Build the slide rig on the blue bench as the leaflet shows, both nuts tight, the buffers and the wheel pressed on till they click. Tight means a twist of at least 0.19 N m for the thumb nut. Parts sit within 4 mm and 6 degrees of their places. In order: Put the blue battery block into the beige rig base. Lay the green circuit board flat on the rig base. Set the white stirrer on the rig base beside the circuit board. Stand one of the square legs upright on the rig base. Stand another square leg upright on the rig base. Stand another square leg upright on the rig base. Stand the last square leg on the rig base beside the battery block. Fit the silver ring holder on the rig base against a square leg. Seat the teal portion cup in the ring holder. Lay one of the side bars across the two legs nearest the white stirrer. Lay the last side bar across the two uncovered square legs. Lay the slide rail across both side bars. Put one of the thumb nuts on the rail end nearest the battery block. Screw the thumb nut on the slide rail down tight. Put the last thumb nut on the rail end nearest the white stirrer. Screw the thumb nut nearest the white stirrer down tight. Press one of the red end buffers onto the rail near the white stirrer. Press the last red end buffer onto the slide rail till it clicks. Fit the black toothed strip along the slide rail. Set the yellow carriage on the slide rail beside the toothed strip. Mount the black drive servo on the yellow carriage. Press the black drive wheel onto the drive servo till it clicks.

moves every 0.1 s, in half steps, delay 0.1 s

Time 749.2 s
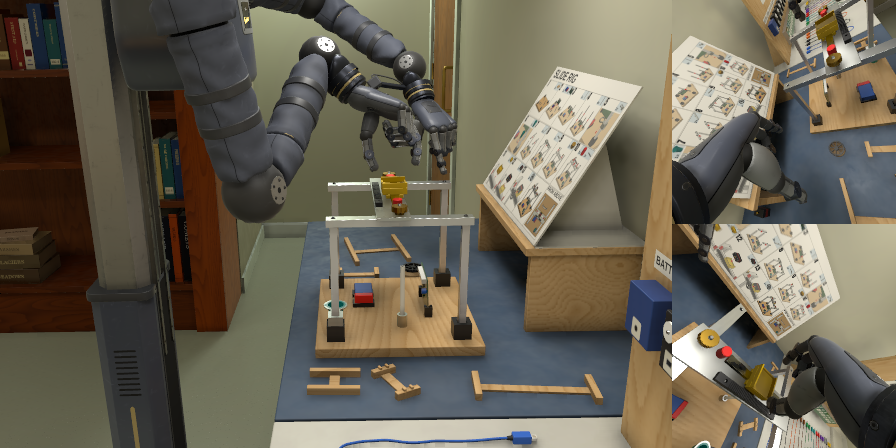C518 R524558527511593464599489504037t515510624i515582625m506543574r490540566l478539560e468559480 L548575595499600499454501589066t515510624i515400625m506456574r490460566l479460559e484487658

R516486460507478504500e509502448 L516478535494478509500t500490502i500506501m500500497r500500498l500500499
R521484456509474506500e505500441 L519472541493474507500t500494500i500504500m500500499r500500501l500501500
R523484456509472506500e505498441 L519472544493474507500t500498500i500501500r500500501
R523486453510472504500e503498439 L519474544494474509500t500496501i500505501m500500499r500500499l500500499
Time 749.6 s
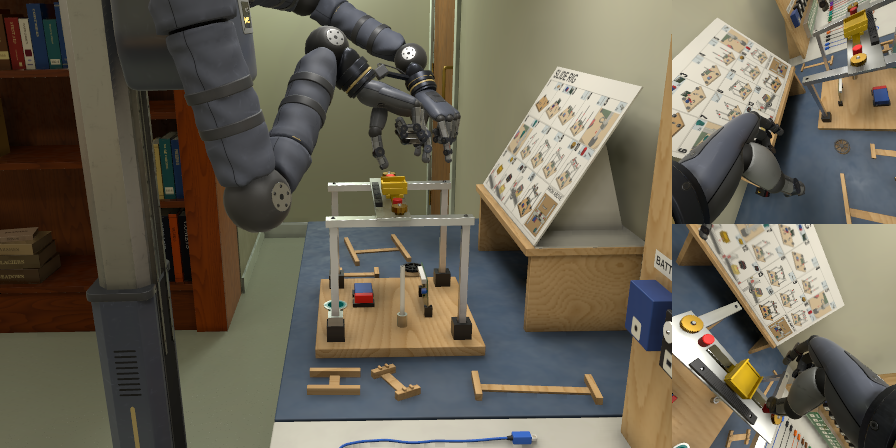C518 R528555518514595472597492522037t515510624i515582625m506543574r490540566l478539560e470559468 L551569603494600494439501579056t515501625i515405626m506457573r490460566l479461559e480485660

R523484453510472504500e503496439 L522474546494474509500t500496500i500504500m500500501r500499500l500500501
R522484454509474506500e503492442 L522474546493476507500t500499500i500501500r500500501l500500501
R521486456509474506500 L523474545493476507500t500499500i501500500m500500501r500500499l501500500
R522492457507472504500 L520474542493474507500t500500499i500500499m500500501r500500501l501500500
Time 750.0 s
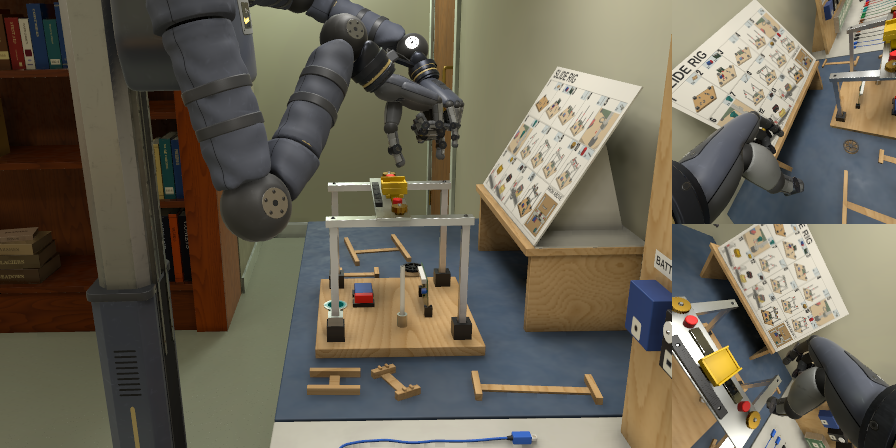C518 R533552509515597482591494541037t515510624i515582625m506543574r490540566l478539560e471557455 L556563613490599487425501566052t515499625i515407626m506457574r490460566l479461560e477484661

R523500456507472504500 L518474542493474507500t500492499i500508499
R522504454507472504500 L516480541493474507500t500492499i500508499r500500501
R519506454506472503500 L517488537493474504500t500498500i500502500
R519506457506472503500 L519492532492476503500t500493500i500507500m500500498r500500498l500500498
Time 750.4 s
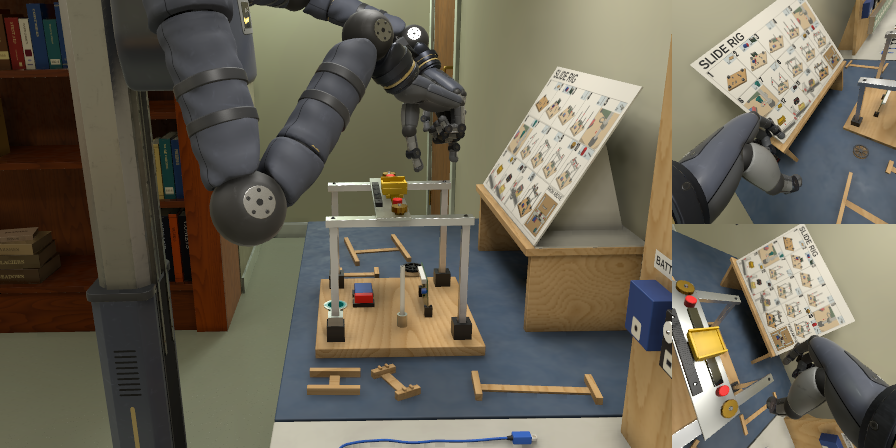C518 R538552499515598489580494559037t515510624i515582625m506543574r490540566l478539560e469553441 L560559621489597479413501550041t515492624i515415625m506457575r490460566l479461560e474483662

R518506459507472504500 L520492531492476503500t500498500i500503500m500500499r500500499l500499500
R519506460507472504500 L522492532492474503500t500494500i500507500m500500499r500500499l500500499
R518506459507472504500 L520494534490474502500t500501500i500498500m500500501r500500501l500500501
R518506459507472501500 L519496532490474502500i500498500
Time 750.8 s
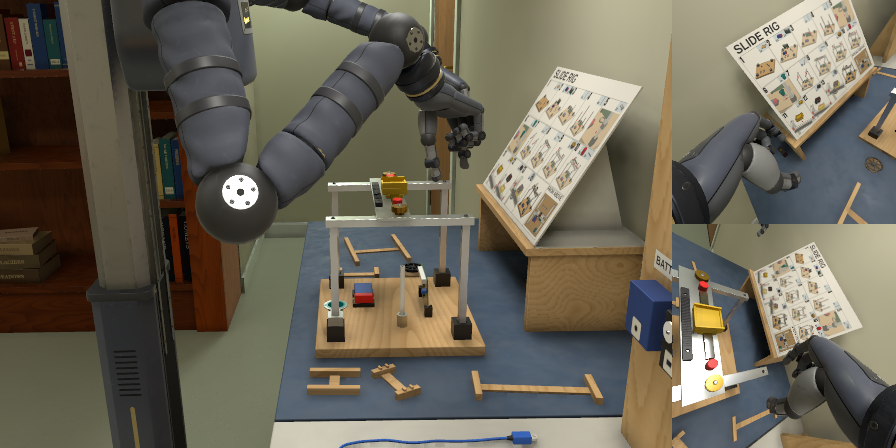C518 R542554491514599497566493575037t515510624i515582625m506543574r490540566l478539560e468548430 L564557628492595470405502532034t515487625i515420626m506457573r490460565l479461559e473483662

R518504459507472501500 L519494532492474503500
R519506457507472504500 L519492532492474503500e503492500
R519510457506472506500 L519492529492474503500
R516518460504472504500 L519496527492476503500
